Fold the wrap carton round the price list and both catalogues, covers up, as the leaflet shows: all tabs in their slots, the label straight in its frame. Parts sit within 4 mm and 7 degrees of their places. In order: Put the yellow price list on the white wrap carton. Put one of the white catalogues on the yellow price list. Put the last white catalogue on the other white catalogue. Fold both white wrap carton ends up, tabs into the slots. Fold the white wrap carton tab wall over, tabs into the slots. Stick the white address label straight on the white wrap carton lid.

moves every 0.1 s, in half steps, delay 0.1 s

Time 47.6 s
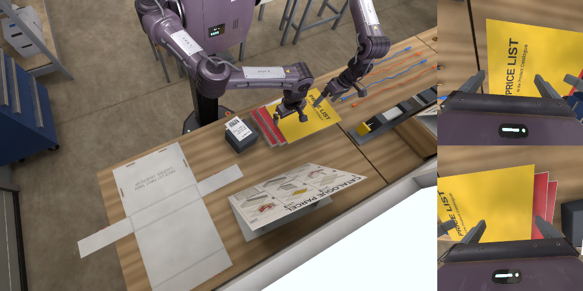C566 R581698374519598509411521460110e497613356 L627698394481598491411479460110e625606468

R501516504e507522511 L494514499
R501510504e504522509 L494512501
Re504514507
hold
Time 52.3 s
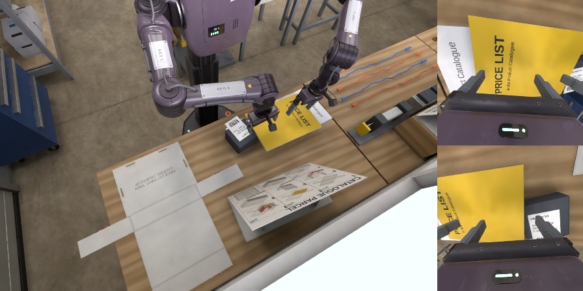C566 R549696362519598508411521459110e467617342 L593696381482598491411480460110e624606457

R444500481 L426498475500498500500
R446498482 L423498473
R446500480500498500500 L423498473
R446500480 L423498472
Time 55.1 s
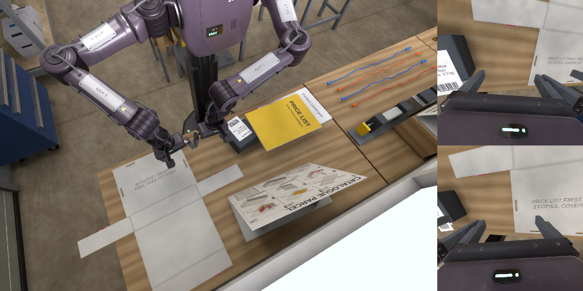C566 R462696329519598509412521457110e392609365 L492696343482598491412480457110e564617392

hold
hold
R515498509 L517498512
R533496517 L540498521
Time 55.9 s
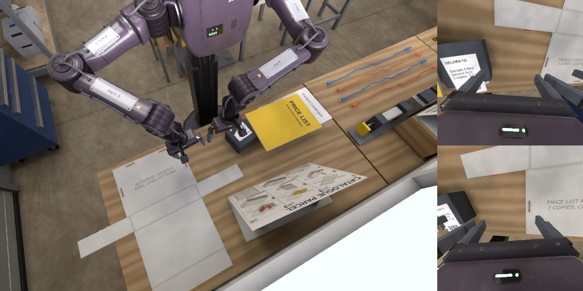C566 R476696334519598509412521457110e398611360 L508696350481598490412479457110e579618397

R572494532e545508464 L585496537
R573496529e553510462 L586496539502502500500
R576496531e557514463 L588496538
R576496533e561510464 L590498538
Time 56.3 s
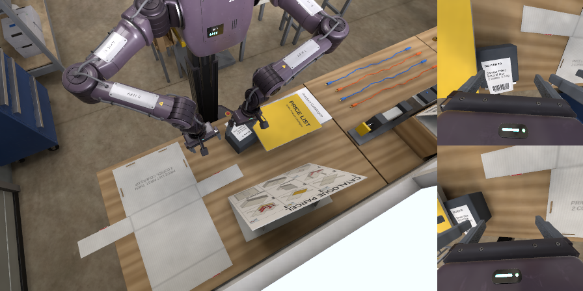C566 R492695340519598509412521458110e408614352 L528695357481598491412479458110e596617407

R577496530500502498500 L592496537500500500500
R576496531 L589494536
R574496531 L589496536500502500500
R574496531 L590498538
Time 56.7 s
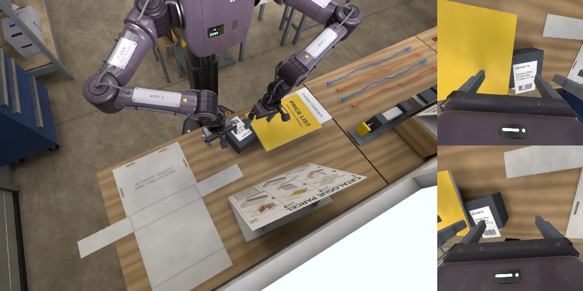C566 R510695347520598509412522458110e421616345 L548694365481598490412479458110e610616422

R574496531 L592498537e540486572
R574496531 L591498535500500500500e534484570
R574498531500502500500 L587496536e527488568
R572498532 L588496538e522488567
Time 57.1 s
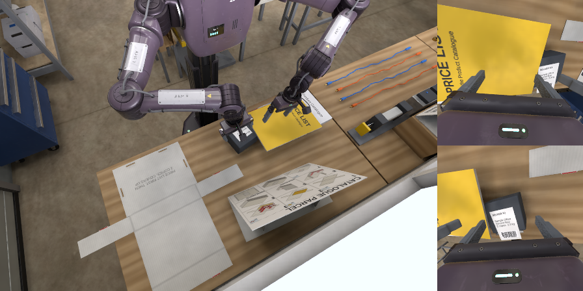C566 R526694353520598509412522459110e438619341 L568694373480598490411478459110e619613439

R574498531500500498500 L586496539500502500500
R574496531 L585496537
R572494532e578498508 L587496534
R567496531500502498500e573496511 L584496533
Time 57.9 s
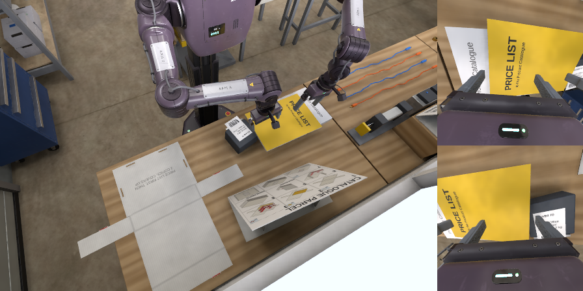C566 R555694365521597509411522460110e468620342 L602693386480597490411477460110e625609464

R496498499 L496498501
hold
hold
R500504502 L498504500
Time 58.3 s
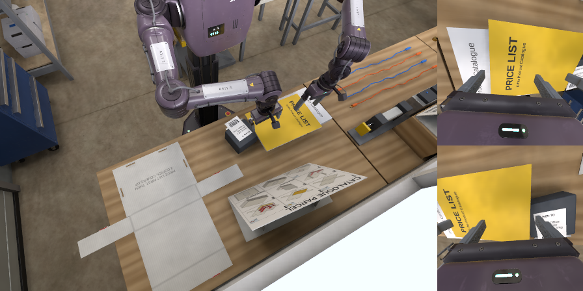C566 R555693365521597509411523460110e469620343 L602693386480597490411478460110e625609464

R502510500 L496512499
R501518498 L493520498
R501522498 L491524496
R502524501 L491526496
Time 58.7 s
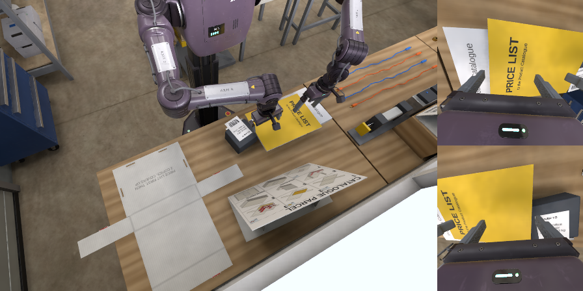C566 R556697364521597509411522460110e470621343 L602696386480597491411478460110e625610463

R503522503 L493526498
R503518503 L494520501
R500512502 L494512501
L494506501
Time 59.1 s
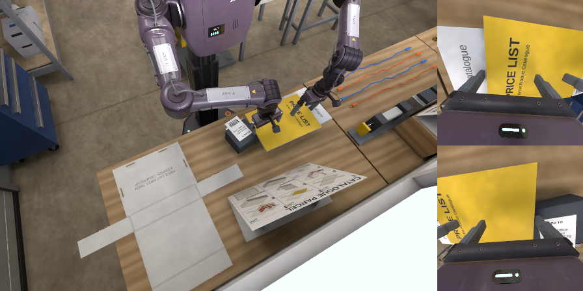C566 R557701364521597509411523460110e471623344 L601702385480597490411478460110e624612462

R496500501
hold
hold
R499498502
R503498503 L491500498
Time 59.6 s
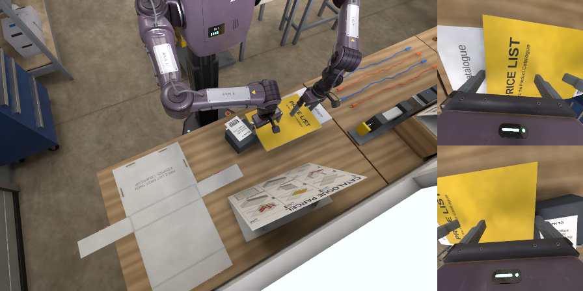C566 R557702364521597509411523460110e471624344 L601702385480598491411478460110e624612461

R508498506 L486498495
R510498506 L484498494
R513498509501500498500 L480498493
hold
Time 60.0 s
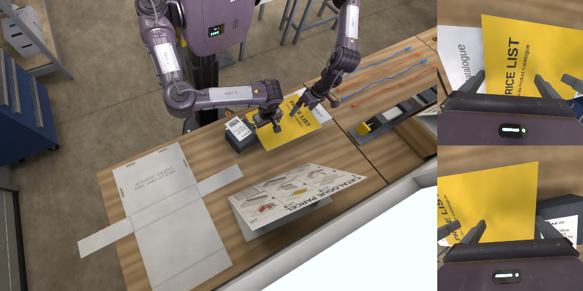C566 R557702365519598508411520460110e473624345 L600703385482598491411480459110e624612460

R515496511 L478496493
R517496512 L477496491
hold
hold
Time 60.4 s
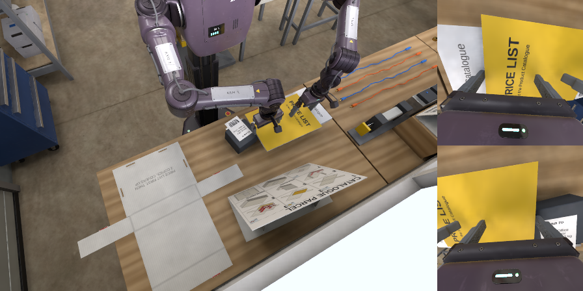C566 R557702364517598507410519460110e474623345 L600703385483598492411481459110e624613460

L477496489
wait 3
R520494514 L475494490
R520490514 L475492490
R518488514 L475488490
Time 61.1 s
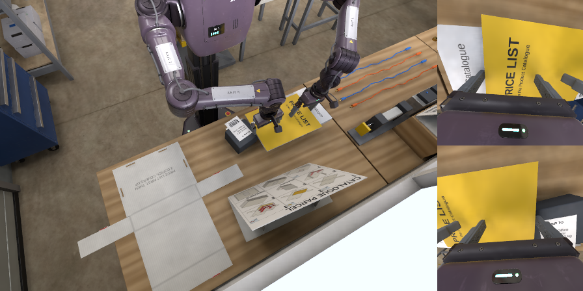C566 R557702364516598507410518459110e475623345 L600703385484598492411482459110e624613459

R518484516 L475486492
R517482519 L474484494
R517482520 L474486496
R517482520 L475486498
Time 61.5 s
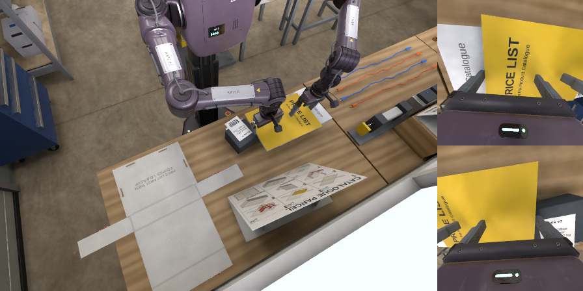C566 R557701365517598507410518460110e474623345 L600701385483598492411482459110e624612460

R515484521 L472486496
R515484521 L472486496
R515484521 L474486496
R515482521 L474486496
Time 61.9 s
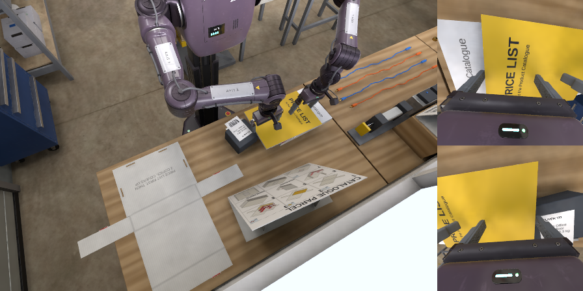C566 R556700366517598507410518459110e474622345 L599700387483598492411482459110e624612462

R515482521 L472486496
R515484519 L474486496
R515484519 L474486496
R517484519 L474488496
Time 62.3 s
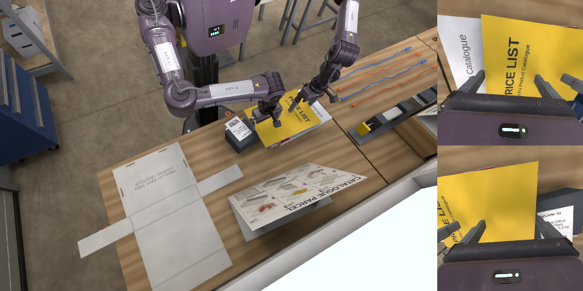C566 R556698368517598507410518459110e474622345 L598698388483598492411482459110e624611463

R517486519 L474488496
R518488516
R518488514
hold
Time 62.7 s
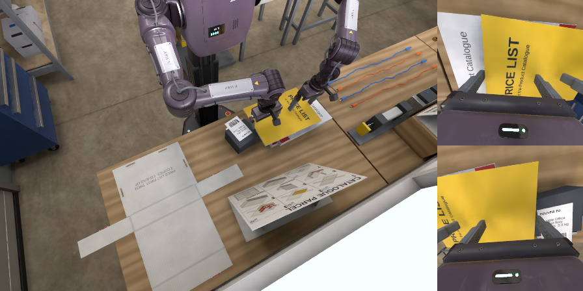C566 R555697369517598507410518459110e473622344 L598697389483598492411482459110e625611464

hold
hold
B500498500
B500494500
B499487501
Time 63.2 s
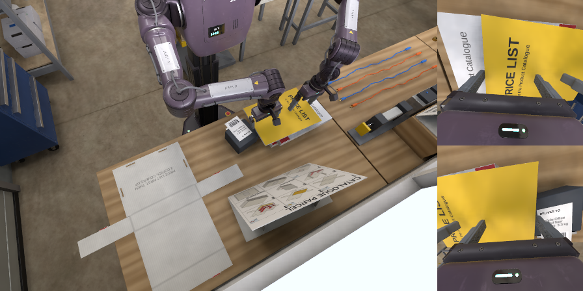C566 R555697369517598507410518459110e473622344 L597697389483598492411482459110e624611464

B499480501
B499474501
B498468501
B498461501
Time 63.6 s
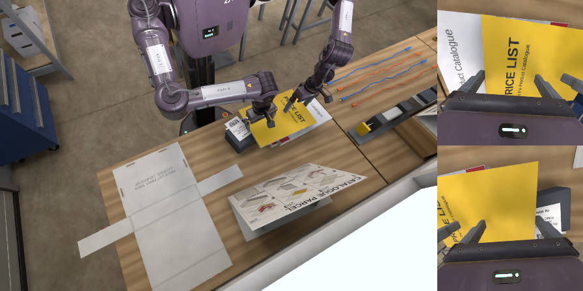C566 R548697366517598507411518459110e466622341 L590697386483598492411481458110e617611461

B498456502
B498451502
B497447502
B497442502
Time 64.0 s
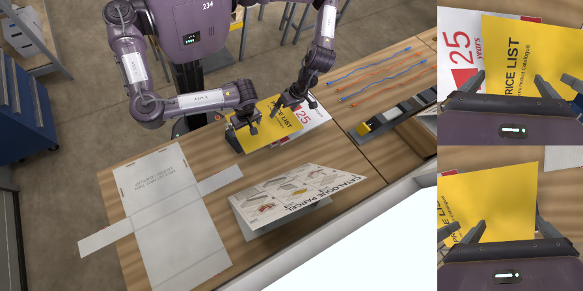C566 R531697358517598507411518459110e449622333 L573697378483598492411482458110e599611453

B497439502
B497436502
B496434502
B496431503
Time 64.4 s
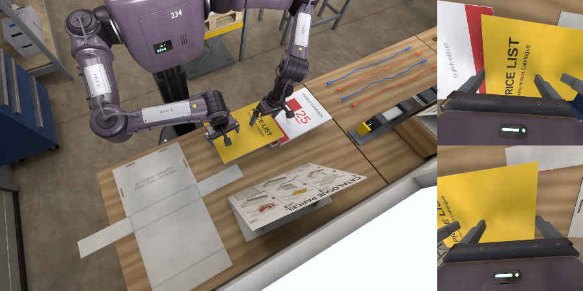C566 R506697347517598508411518458110e425622321 L549697368483598492411482457110e575611443

B497430503
B497430503
B496430502
B496430503
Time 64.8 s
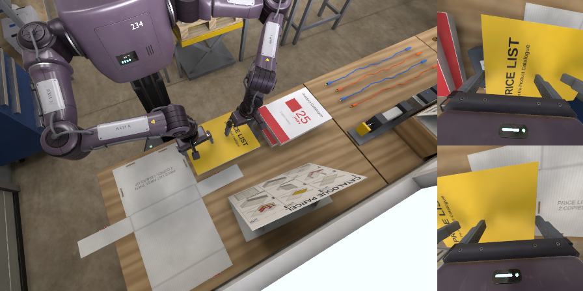C566 R479697334517598508411518457110e398622308 L521697355484598492412482457110e546611431

B497431503
B497434503
B497437502
B497440502
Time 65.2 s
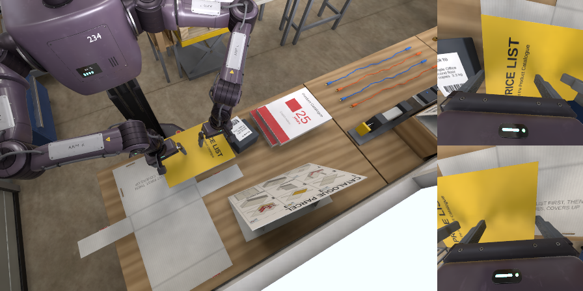C566 R452697321516598508412518457110e371622294 L494697343484598492412482456110e518611419

B497443502
B497448502
B498453502
B498458502
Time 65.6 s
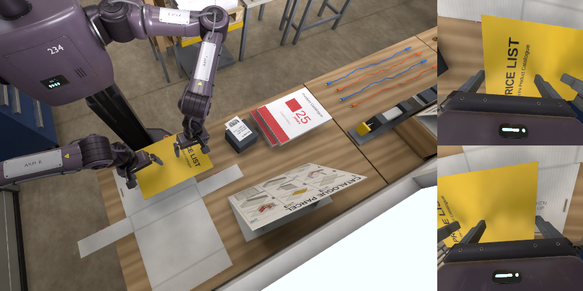C566 R429697310516598508412518456110e349622283 L471697332484598492412482455110e495611408

B498463501
B498469501
B499476501
B499482501
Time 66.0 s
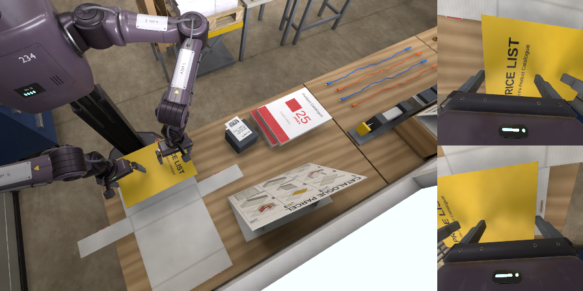C566 R413697302516598508412518456110e332622274 L455697324484598492413482455110e478611400

B499489500
B500495500
hold
hold
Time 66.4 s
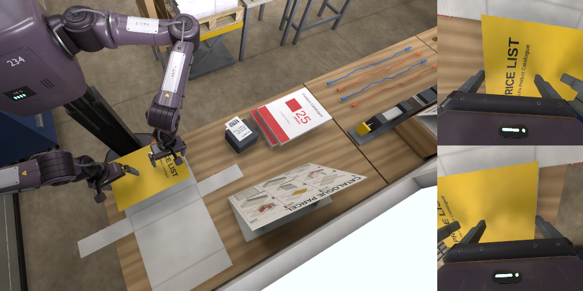C566 R409697301516598508412518456110e329622273 L451697323484598492413482455110e475611399

hold
hold
hold
hold
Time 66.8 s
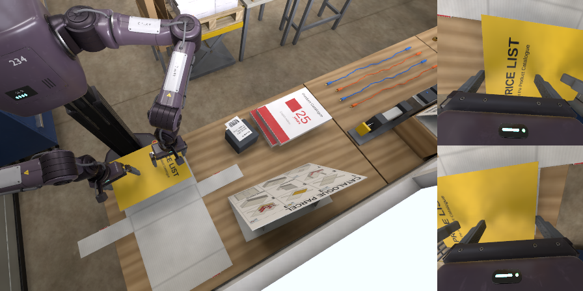C566 R410697301516598508412518455110e330622273 L452697323484598492413482455110e475611399

hold
hold
hold
R518496514 L479500489
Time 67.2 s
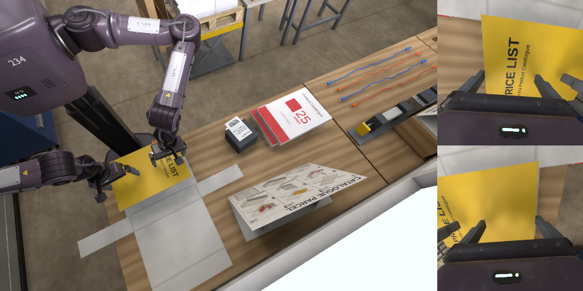C566 R410697301516598508412518456110e329622273 L452697323484598492413482455110e475611399

R515502513 L479504489
R515508513 L479510491
R517512512 L479516491
R515516513 L479520491
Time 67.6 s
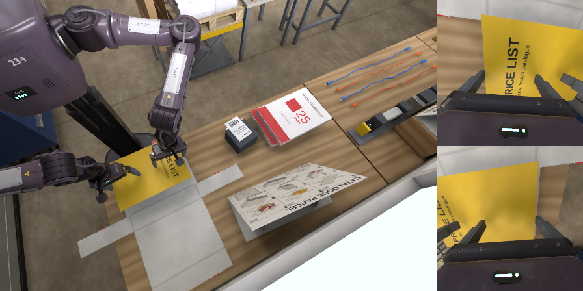C566 R410699301517598508412519456110e329623273 L452699323483598491413481455110e475611399

R515516513 L479520489
R515516513 L479518489
R515516513 L479516489
R515516513 L477518489
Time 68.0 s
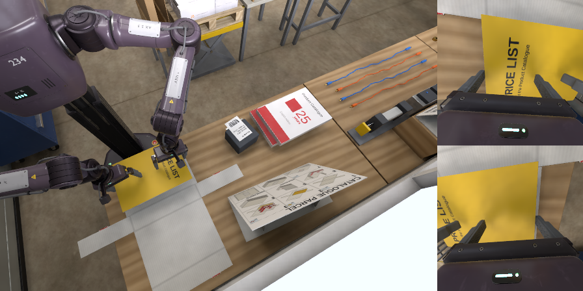C566 R410704301517598508412519456110e329626273 L452704323483598491413481455110e475613398

R515516513 L479518489
R517516512 L479518491
R515516513 L477520491
R515516513 L477520489
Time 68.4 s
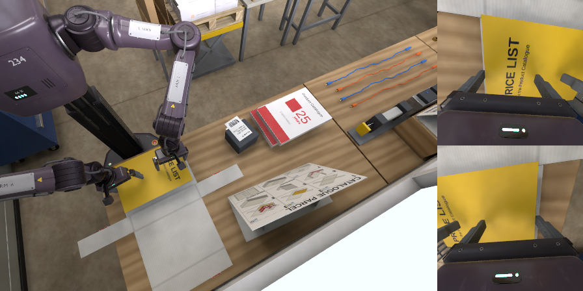C566 R410710300517598508412519456110e329628274 L451710323483598491413481455110e475615397

R517516512 L478518487
R517514512 L478518487496504507500
R516514515504502491500 L478518487
R516516515 L477518489
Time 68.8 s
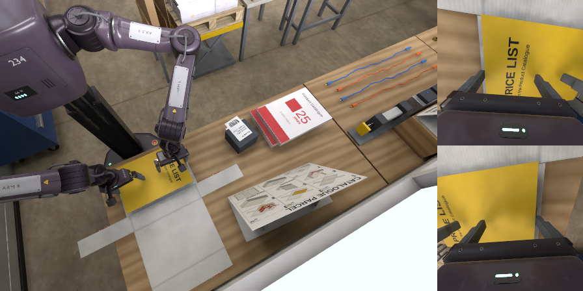C566 R410715300517598508412519456110e329631275 L451715322483598492412481455110e474617395

R515516513 L477518489
R518510514 L477514489
R518506514 L477508489
hold
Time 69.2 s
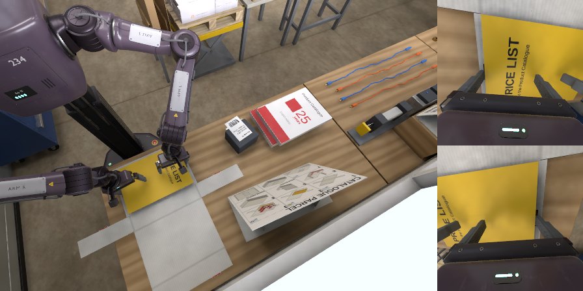C566 R409720300517598508412519456110e328633276 L451720322483598492412481456110e474619394

L479496489
hold
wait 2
R515492511 L481494490
R510492508 L484496494
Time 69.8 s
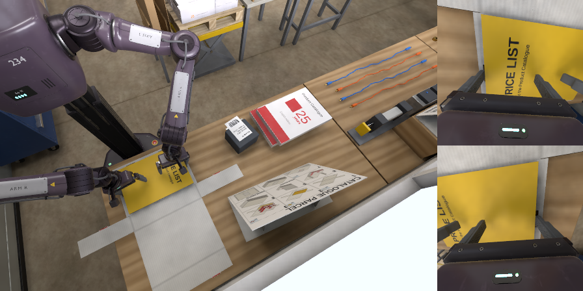C566 R409721301517598508412519456110e329634276 L451721322483598492412481456110e474620394

R506492509 L486496495
R506494507 L486496495
R505496505 L488498495
R505498505
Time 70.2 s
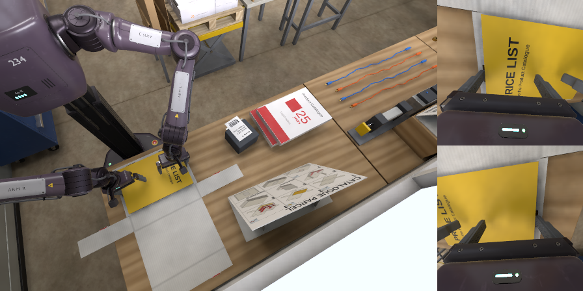C566 R409721300518598509412520456110e327634276 L451721322482598491412480456110e474620394

L491498496
R503498505 L491500496
hold
R503500505
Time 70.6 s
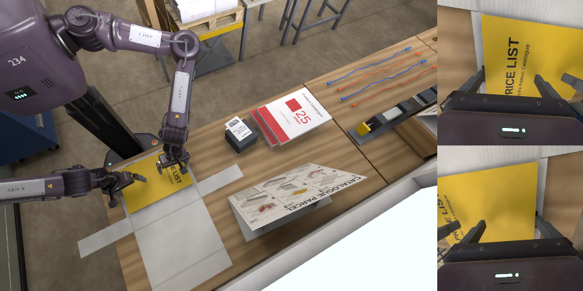C566 R409722300519598509413521456110e326634276 L451722322481598491412479456110e474620394

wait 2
L491500496
hold
L491500498
R503498505 L493500498
R501496504 L496498499
R499496502 L498498500
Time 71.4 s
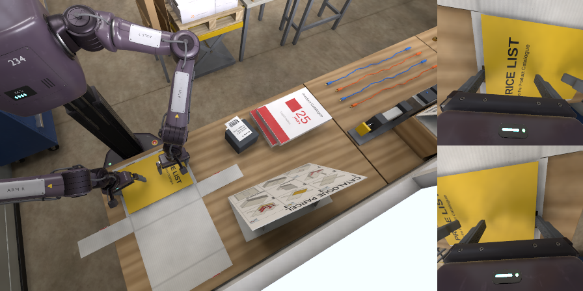C566 R409722300519598509413521456110e326634276 L451722322481598491412479456110e474620394

R496494501 L500496500
R494492499 L503494503
R489490498 L505490505
R489480497 L505478505
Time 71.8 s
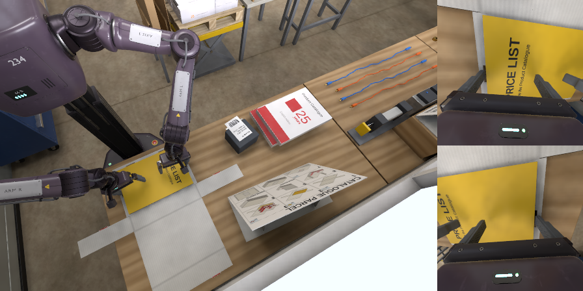C566 R408721300520597510413523457110e325634275 L452721322480598490413478457110e474620395

R491468496 L502466501
R486466493 L493464496498498500500
R478468487501498498500 L479468491497498503500
R468460479504496493500 L468460485498498507500
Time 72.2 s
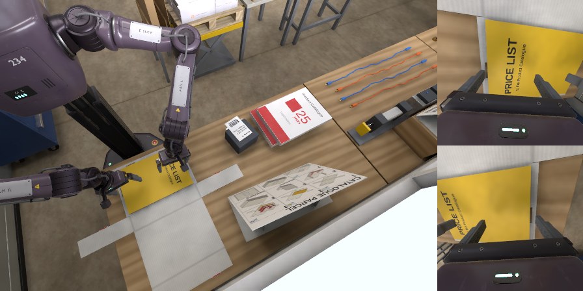C566 R406714299521597510413523456110e322632274 L452715322480597489413477456110e474618397

R458450473506496490500 L460448481496498509500
R454444470504496491500 L457442477496496507500
R454444472504496493500e437470485 L457442477496496509500
R456444472506496492500e436468489 L457442477496496509500
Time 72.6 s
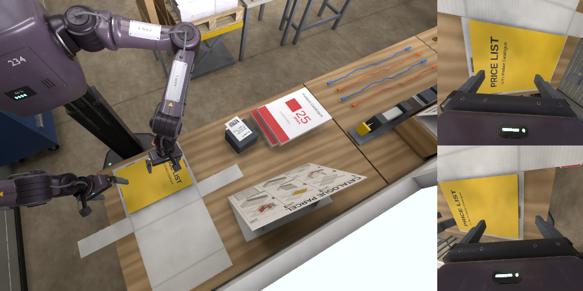C566 R397703293527595514416530455110e309628270 L443704317474595485416470455110e475616397

R458444471506496490500 L458446479496496509500
R463454476504498493500 L463456482496498507500
R473468484503498495500 L472466488497498505500
R486482493 L486482493
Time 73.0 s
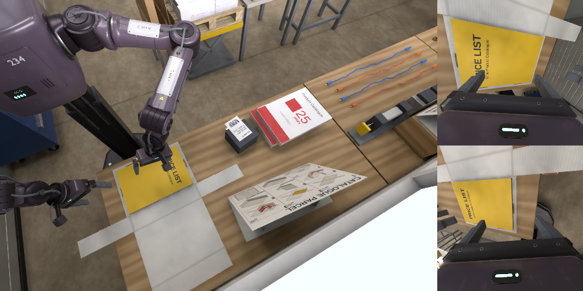C566 R388692286533593518420538454110e293622268 L435692313468593482419463454110e475614396

R496494499 L496494499
R498500500
hold
hold
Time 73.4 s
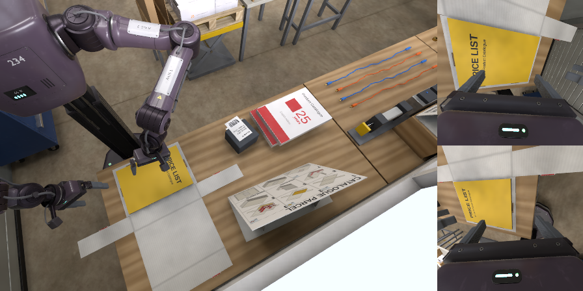C566 R388691286533593518420538454110e292621268 L434692312468593481419463454110e475614396

hold
hold
L499500502
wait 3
B500501500
B500504500
